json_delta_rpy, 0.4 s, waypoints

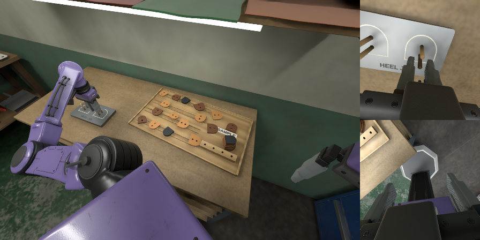R 326 -66 328, 0 0 -100, 0 -100 0, 94. L 99 720 62, 0 0 -100, 47 -88 0, 22. Base. Head 50 51. Camera 99 59 597, 41 48 -78, 77 -64 0

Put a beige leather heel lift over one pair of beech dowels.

{"right": {"position": {"x": 0.0, "y": -0.5, "z": 0.0}}, "left": {"position": {"x": 58.6, "y": -47.7, "z": 30.9}, "rotation": {"roll": 0.1, "pitch": 0.0, "yaw": -6.4}, "grip": 0.81}}
